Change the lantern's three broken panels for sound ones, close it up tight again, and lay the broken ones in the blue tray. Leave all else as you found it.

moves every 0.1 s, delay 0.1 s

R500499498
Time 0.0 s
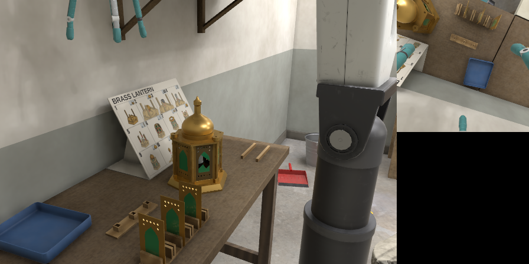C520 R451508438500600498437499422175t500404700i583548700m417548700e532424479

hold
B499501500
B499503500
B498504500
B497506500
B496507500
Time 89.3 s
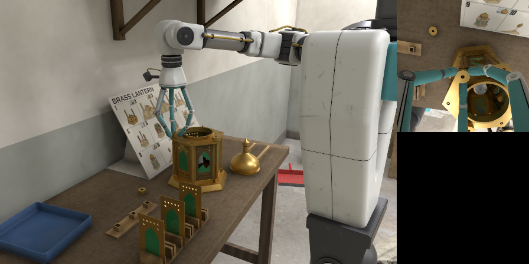C520 R481583482500600502576499565020t500484699i513508700m485509699e571521500

R500498498500463500500t500511496e501498500
R500498498500441500500
R500498497500429500500i485489494m515492494
R500498497500425500500i486489494m516492494
R500498497500424500500e501501500
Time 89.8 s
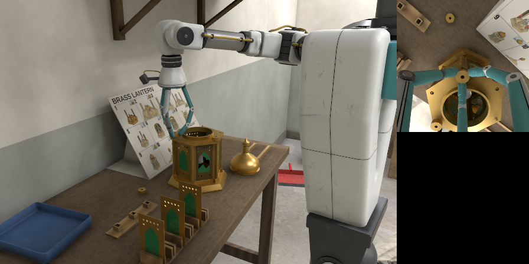C520 R482583482499600502521499598018t500484699i512509699m486508699e570520500

R500498497500424500500
R501498497500424500500
R501498497500424500500e503499501
R501498497500424500500
R501498497500424500500
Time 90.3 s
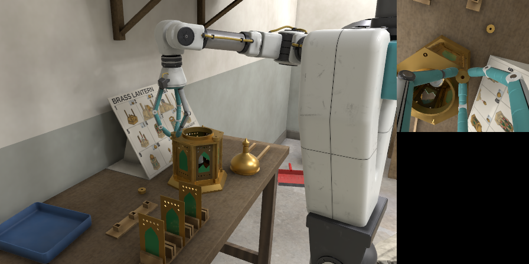C520 R482583483498600500422498562018t500485698i512509699m486508699e571521500

R501498498500423499500i487488494m516492494
R501498498500423499500e501499500
R501498498500424499500
R501498498500424500500
R501498498500424500500
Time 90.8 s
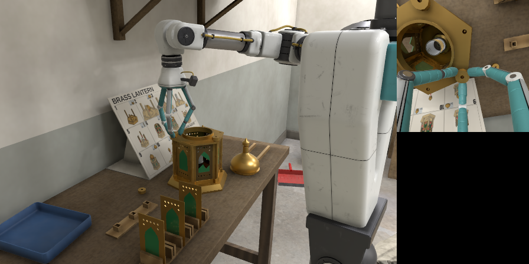C520 R482583484500600498410499457018t500484698i512508699m486508699e571520500

R501498499500424500500e502500500
R501498499500424500500
R501498499500424500500
R501498499500423500500e503499501
R500498499500423500500
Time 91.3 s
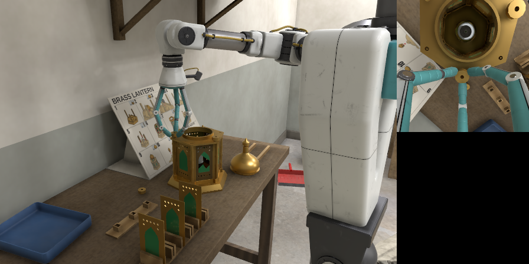C520 R480583484501600498498498400018t500484699i512508699m486508699e571521500

R500498499500424500500
R500498499500424500500
R500498499501424500500e501500500
R500498499501424501500
R500498499500424501500
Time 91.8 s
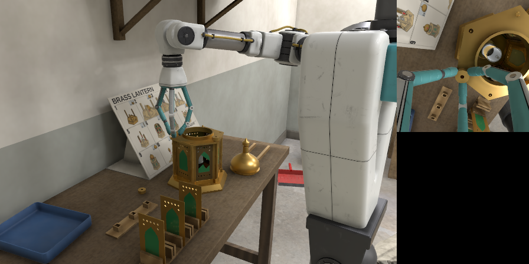C520 R480583483502600501589498455018t500484699i513508699m486508699e571521500

R500498498500437500500i487488494
R499498498500460500500
hold
R500498498
hold
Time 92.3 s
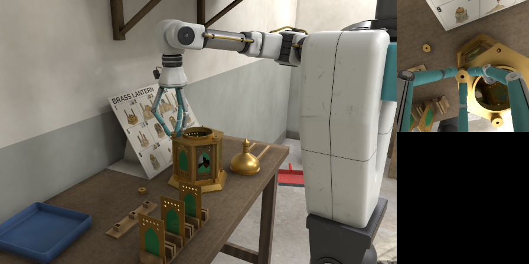C520 R481583482501600502598499521018t500484699i513507699m487508699e571521500

Rm514491495
Rt500509498i489491496m510493496
R500498498500502500500t500503499i496497499m504498499
R500497498500508500500t500499500i501500500m500501500
R500496498500527500500t500499500i501501500m499501500e501496500
R500495498500548500500t500498500i501501500m498501500e501496500
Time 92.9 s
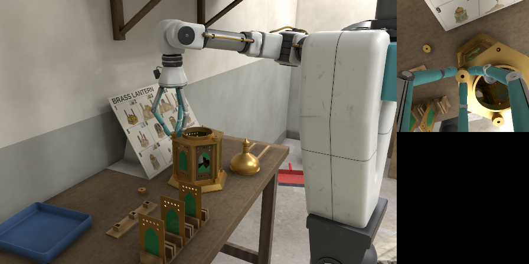C520 R481582482501600501599499516022t500482699i515508700m486510699e571521500

R500495499500563500500t500498500i501501500e501496500
R501497499500570500500e501499500
R501498499500572500500i501500499m499500500
R500498498500572500500t500501500i501500499
R500498498500572500500t500499500i502501500m498501500
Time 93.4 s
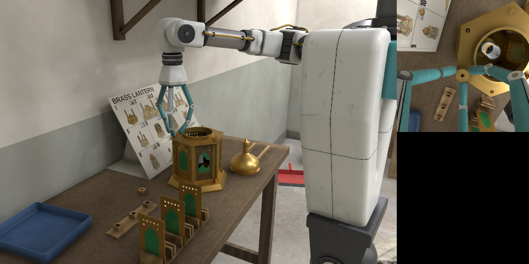C520 R480581483502600500572499431025t500480699i516509699m484510699e571520500

R500498498500572500500i502502500e500499500
R500499498500572499500
R501499498500572499500
R500499498500573500500e500499500
R500499499500573500500
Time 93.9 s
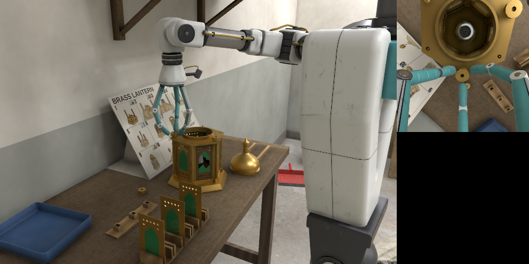C520 R481581484501600498475499403029t500479699i519511699m482511699e571520500

R500498499500573500500
R500498499500572500500
R500498499500572500500e500499500
R500499498500572500500
R500499498500572500500
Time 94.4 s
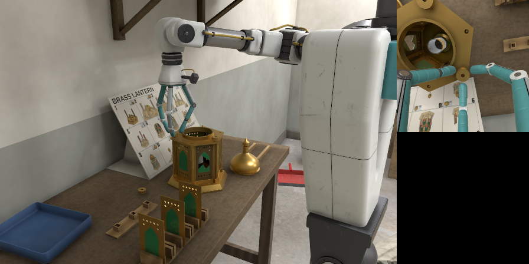C520 R482581484499600498403499474029t500479699i519511699m482511699e571520500

R500499498500572500500e503499501
R500499499500572500500
R500498499500573500500
R501498499500573500500
R501499498500572500500e502499500
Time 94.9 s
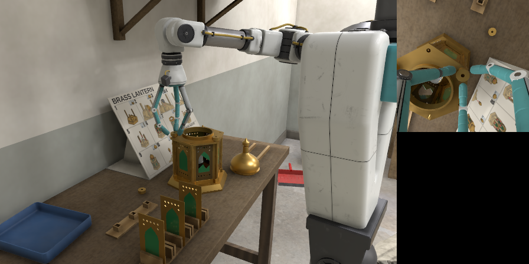C520 R482581483498600500430499572029t500479699i519511699m482511699e571519500

R501501498500572500500
R500501498500572500500
R500502499500572500500
R500502499500568500500e501501500
R500501499500549500500
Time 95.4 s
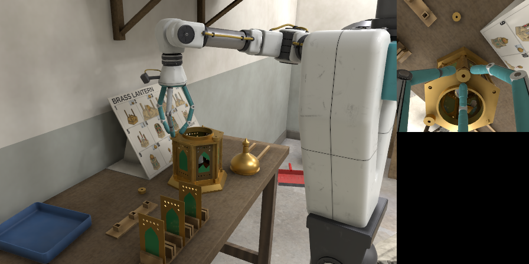C520 R482582482499600501528499596029t500479699i519511699m483511699e571520500

hold
Rm498500500
hold
R500499498501501500500
Rm499500501
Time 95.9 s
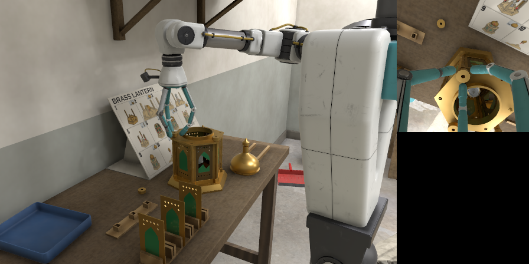C520 R482582482499600501557499582029t500479699i519511699m482510699e571519500

hold
hold
Rt500504500i496498500m504498500
Rm505498500
Rm505498500
Rt500503501i496498500m501500500
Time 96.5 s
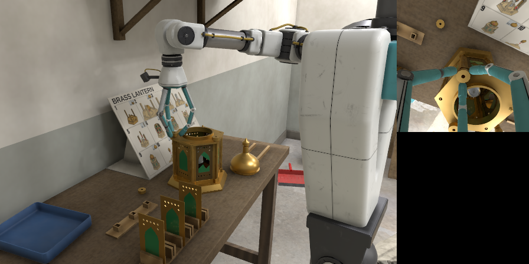C520 R481582482500600502557499582023t500482699i516509699m484509700e571519500

Rt500504500i501500500
Rt500499500i499499500m503499499
Rt500504498i493496497m510495497
Rt500508497i486492495m515491495
Ri489493496m513493495
hold
R500498499500487500500m512494496
R500498499500465500500
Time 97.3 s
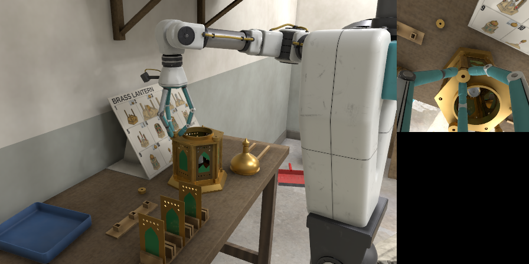C520 R482582482500600502557499582019t500484699i514508699m486508699e571519500

R500498498500444500500
R500498498500433500500e501500500
R501498498500429500500
R501498498500428500500
R501498498500428500500t500509497i488492495m515493494
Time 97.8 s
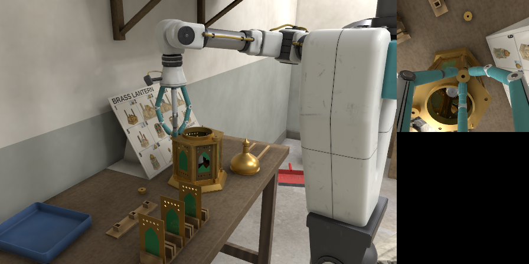C520 R482582483498600501478499598019t500484699i514509699m486508700e571520500

R500498499500428500500t500510497i486491495m516492494e500499500
R500498499500428500500i486490494m517491493
R500498498500428500500
R501498498500428500500t500511496
R501498498500428500500e500500500
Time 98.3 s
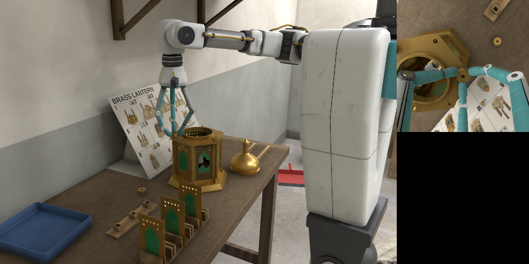C520 R482582484498600499404499529019t500485699i514509699m486508699e571520500

R501498498500428500500
R500498499500428500500
R500498499501428500500
R500498499501428500500e500499500
R501498498501428500500
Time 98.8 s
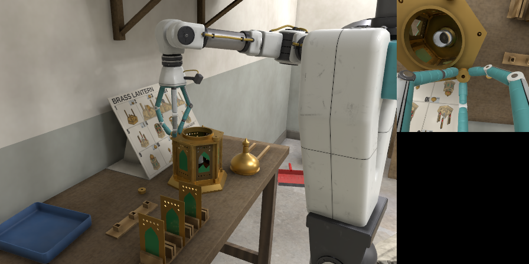C520 R481582485500600498427499431019t500485698i514509699m486508699e571520500

R501498498500428500500
R501498499500427500500t500510497i487489495
R500498499500427500500e500500500
R500498499500428500500
R500498499500428500500
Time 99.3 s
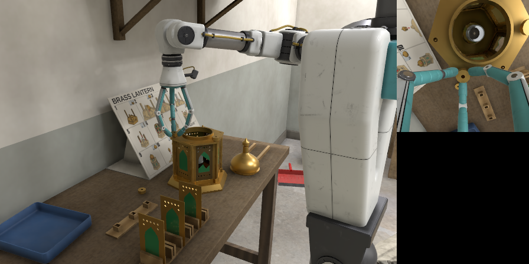C520 R480582484502600499524498403019t500485699i514509699m486508699e571520500

R501499498500428500500
R501499498501428500500e503499501
R500498498501428501500
R500497499500428500500
R500496499500440500500m515490494
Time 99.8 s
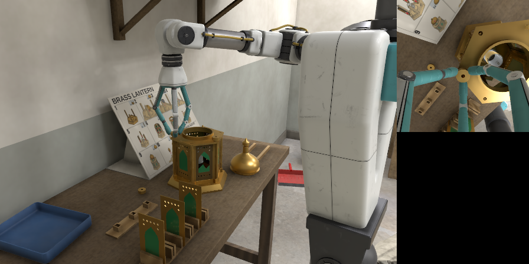C520 R480582482501600501596499473019t500484699i515507699m487508699e571520500

R500494499500463500500
R500494499
hold
Ri485492494m514490494
hold
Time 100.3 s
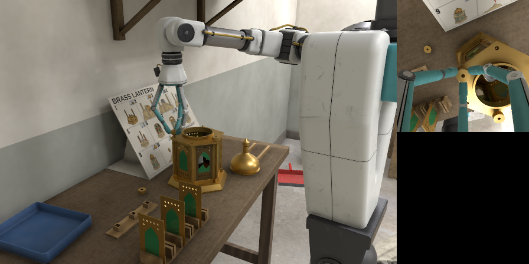C520 R481581482501600501599499516019t500484699i515507699m487508699e571520500

hold
R499490498500508500500
R496483497500518500500
R488481496500530500500e489489498
R479486493500539500500
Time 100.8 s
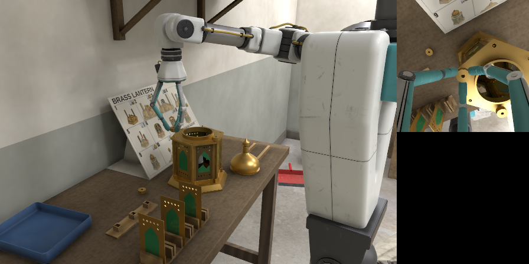C520 R480577482501600501600499504019t500484699i515508699m487507699e570519500

R464499489500549500500
R451511485501556500500
R442523483501561500500
R440530482501564500500e446512480
R443536483500565500500
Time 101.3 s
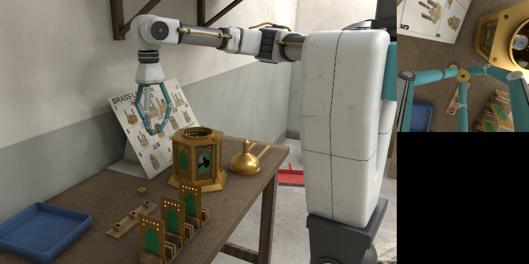C520 R461580479502600500575498434019t500484699i515508699m487507699e555518496

R449540484500566501500
R459545487501566501500
R469550490501566501500
R480557493501566501500e483531485
R489561496501564501500e490533488
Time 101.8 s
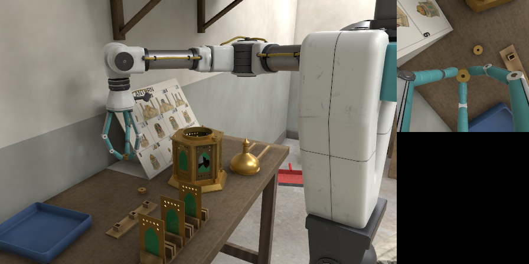C520 R443599474502600498489499401019t500484699i514508699m487507699e536527486

R496558498501558501500e496531491
R499550498500550501500
R501537499500536501500
R501525499500524500500
R500513499
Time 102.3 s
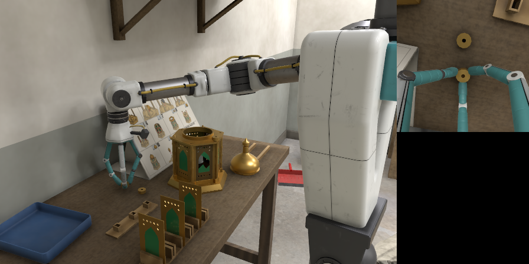C520 R442621474500600498424499435019t500484699i514508699m487507699e533539482

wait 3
Rt500506499i492496498m507495498
Rt500499500i499500500m500500501
Ri501500500m499500500
Rt500499500i501501500m499501500
R501500499t500498500i502501500m498501499
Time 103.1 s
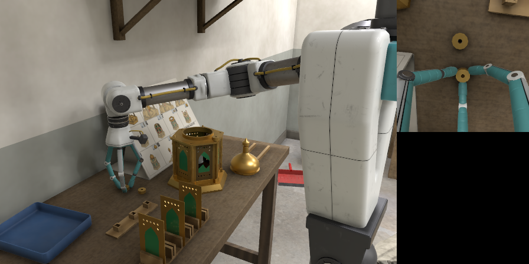C520 R442624474500600498420499440021t500482699i516508699m486508700e533541481

Rt500497500i502501500
Rt500497500i502501500m498501500
Ri502501500m497502500
Rt500499500i501501500
Rt500499500i501501500
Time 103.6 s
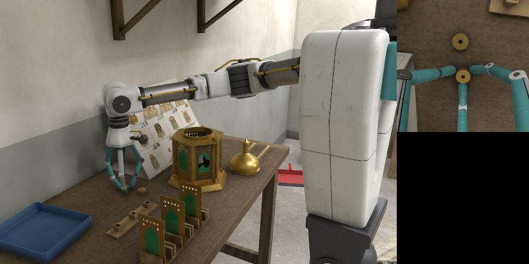C520 R442624474500600498420499440028t500479699i518510699m483510699e533542481

R500493498m499501500
R500484498
R500469499
R501455499
R504442499500503500500e503473509
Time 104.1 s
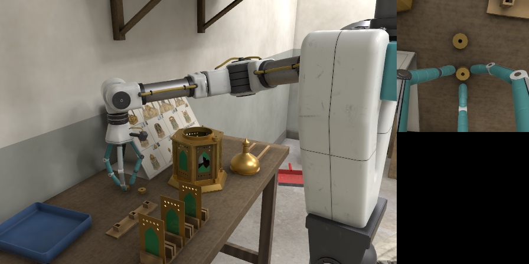C520 R442620474500600498420499440031t500478699i519511700m481511699e533540482

R508435499500507500500e507469511
R518434499500515500500
R530438499500523500500
R543446500500533499500
R553453501500540499500
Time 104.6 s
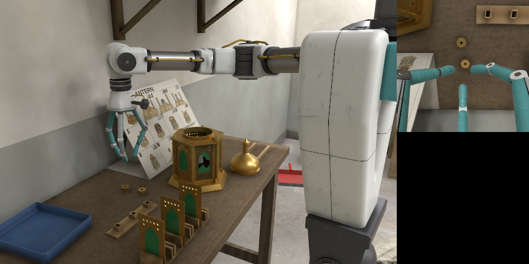C520 R447595474499600498412498452031t500478699i519511700m481511699e538528487

R560462501499546499500e550487523
R564469501499549499500e556489522
R567476501499550499500e558491519
R568483502500550499500e560494516
R569489502500549499500e564495513
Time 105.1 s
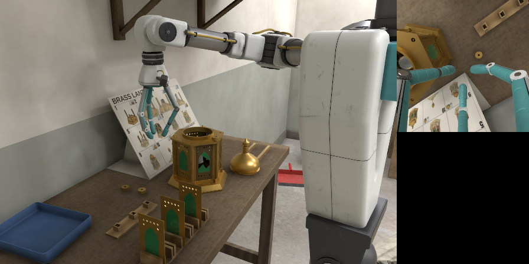C520 R472579475498600499401498515031t500478699i519511700m481511699e559523497

R570493501499549499500
R568494501499548499500
R565495500499545499500
R556496500499539499500
R543497500500530499500
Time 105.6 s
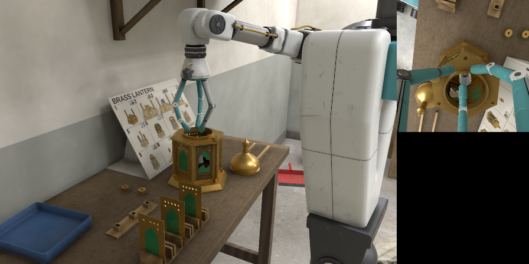C520 R502575476497600500435498576031t500478699i519511700m481511699e587521501

R528498499500520499500
R514499499
hold
hold
hold
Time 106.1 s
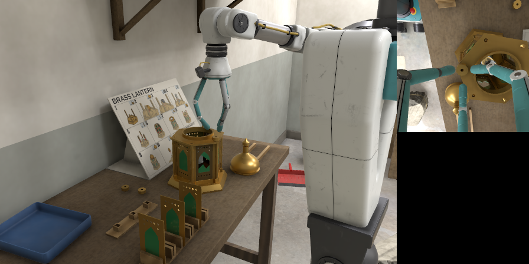C520 R514575476498600501459498591031t500478699i519511700m481511699e599520500

R501507498
R501515498500501500500
R501521498
R501520499
R500513499
